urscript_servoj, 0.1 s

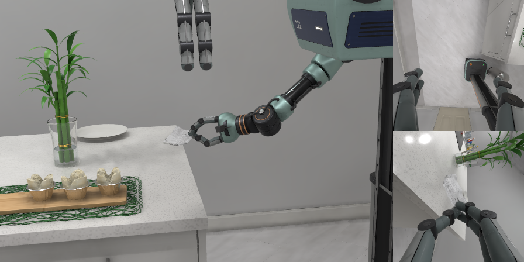R joints -51 35 106 -86 -43 139, 320 -501 991, 85 -48 -23, 13 -23 97, 0, tips 0 -5 146, 12 2 146, -12 4 147. L joints -6 142 117 -43 63 -72, 411 361 1334, 0 0 -100, 0 -100 0, 126, tips 0 75 145, 12 -74 147, -12 -74 147. Torso joints 896. Camera 485 1097 1415, -10 -96 -25, -99 12 -4
servoj([-0.8818, 0.6109, 1.8443, -1.4937, -0.7563, 2.4205]) # right
rq_move(255) # right
set_thumb([0.000, -0.005, 0.146]) # right
set_index([0.012, 0.002, 0.146]) # right
set_middle([-0.012, 0.004, 0.147]) # right
servoj([-0.1117, 2.4842, 2.0459, -0.7525, 1.0949, -1.2506]) # left
rq_move(0) # left
set_thumb([0.000, 0.075, 0.145]) # left
set_index([0.012, -0.074, 0.147]) # left
set_middle([-0.012, -0.074, 0.147]) # left
set_torso([0.896])

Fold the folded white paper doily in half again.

servoj([-0.9243, 0.6790, 1.9919, -1.2112, -0.7300, 2.2859]) # right
set_thumb([0.000, 0.017, 0.133]) # right
set_index([0.012, -0.013, 0.139]) # right
set_middle([-0.012, -0.014, 0.138]) # right
servoj([-0.1121, 2.4831, 2.0451, -0.7531, 1.0955, -1.2510]) # left
